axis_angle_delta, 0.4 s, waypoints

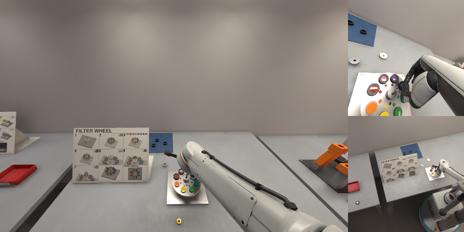R 428 29 72, 0 0 -100, 83 -55 0, 0, tips 25 56 154, 27 73 155, 9 62 103, -14 57 92, -30 56 83. Base. Camera 31 154 629, 88 -2 -47, -3 -100 0

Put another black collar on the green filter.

position: 2.5 2.2 3.9; rotation: 0.00 -0.01 1.00 8.9; gripper: 2.1; thumb: -0.1 -2.0 0.3; index: -0.4 2.3 0.1; middle: 0.0 0.0 0.2; ring: 0.0 0.0 0.2; little: 0.1 0.0 0.2
base: 0.0 0.0 0.0
